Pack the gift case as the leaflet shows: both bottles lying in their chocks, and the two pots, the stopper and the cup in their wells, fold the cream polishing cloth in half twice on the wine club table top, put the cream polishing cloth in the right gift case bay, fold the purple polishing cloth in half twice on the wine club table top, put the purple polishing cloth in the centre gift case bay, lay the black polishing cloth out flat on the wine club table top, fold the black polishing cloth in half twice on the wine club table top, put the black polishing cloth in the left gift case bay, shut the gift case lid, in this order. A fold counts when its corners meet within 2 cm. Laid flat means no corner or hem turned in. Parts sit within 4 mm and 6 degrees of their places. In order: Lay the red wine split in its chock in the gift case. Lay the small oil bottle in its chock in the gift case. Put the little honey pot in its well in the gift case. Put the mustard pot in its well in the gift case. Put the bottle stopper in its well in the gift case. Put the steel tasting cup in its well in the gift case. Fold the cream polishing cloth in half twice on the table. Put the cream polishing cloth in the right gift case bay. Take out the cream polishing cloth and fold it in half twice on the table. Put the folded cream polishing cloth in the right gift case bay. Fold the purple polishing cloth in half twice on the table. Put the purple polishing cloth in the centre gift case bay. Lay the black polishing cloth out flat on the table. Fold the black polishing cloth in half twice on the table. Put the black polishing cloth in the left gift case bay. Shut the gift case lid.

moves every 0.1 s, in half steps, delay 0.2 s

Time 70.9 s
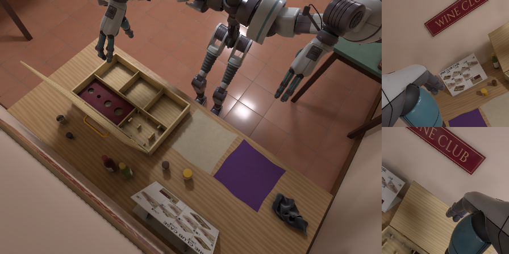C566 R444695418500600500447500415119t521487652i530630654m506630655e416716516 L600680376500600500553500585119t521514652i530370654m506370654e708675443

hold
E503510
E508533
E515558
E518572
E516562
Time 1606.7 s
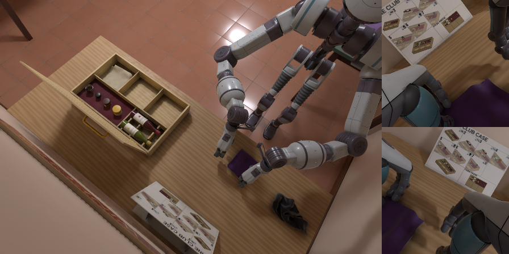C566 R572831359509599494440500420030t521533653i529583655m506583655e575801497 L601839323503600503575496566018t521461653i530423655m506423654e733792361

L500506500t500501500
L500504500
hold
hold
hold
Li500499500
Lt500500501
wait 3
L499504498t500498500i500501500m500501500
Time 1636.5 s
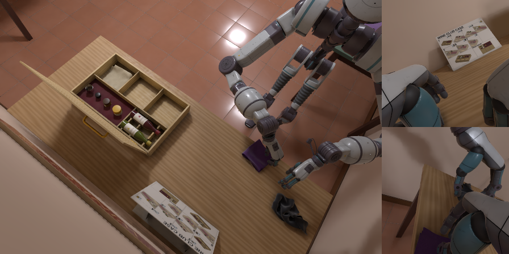C566 R637833352502600496549496413022t521537653i530580655m506580655e582801479 L650818320466593489563531572070t521487653i530397655m505397655e798790367

hold
hold
R500502497500496500500
R499506496503492500500t500501500i500499500
R497508495503490500500
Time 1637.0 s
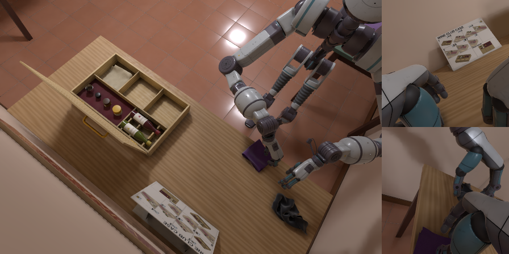C566 R637833352502600496549496413026t521535653i530581655m506581655e582801480 L650818320466593489563531572070t521487653i530397655m505397655e798790367

R495508493503488500500m500499500
R495510493502486503500
R496510491504484502500
R497510492504484502500
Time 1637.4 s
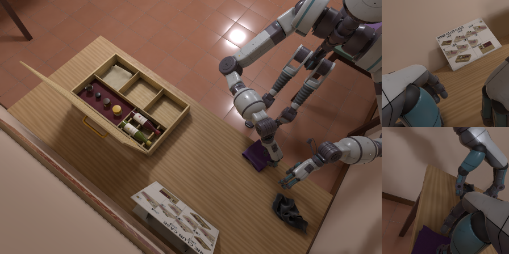C566 R637834352502600498555497416025t521535653i530580655m506581655e582800478 L650818320466593489563531572070t521487653i530397655m505397655e798790367

R497508492504486502500
R498508494501490502500
R498506494501494502500
hold
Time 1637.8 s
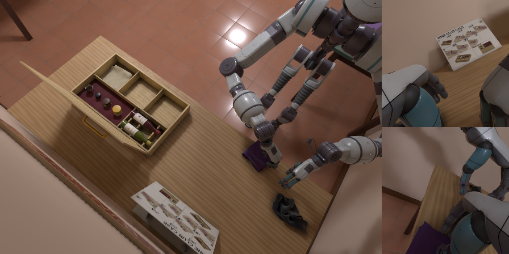C566 R636836350500600500564500423024t521536653i530580655m506580655e582798474 L650818320466593489563531572070t521487653i530397655m505397655e798790367

hold
hold
R500502500
R500508500
R500514500
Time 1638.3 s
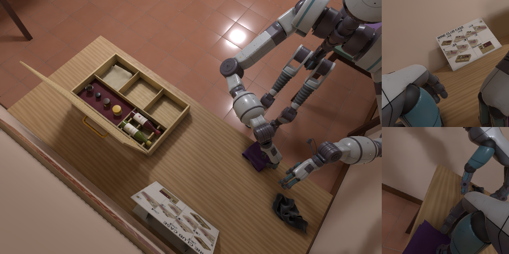C566 R635837350499600500566501425024t521536653i530580655m506580655e583798473 L650818320466593489563531572070t521487653i530397655m505397655e798790367

R501516502
R500514500
R500512500
R502508499
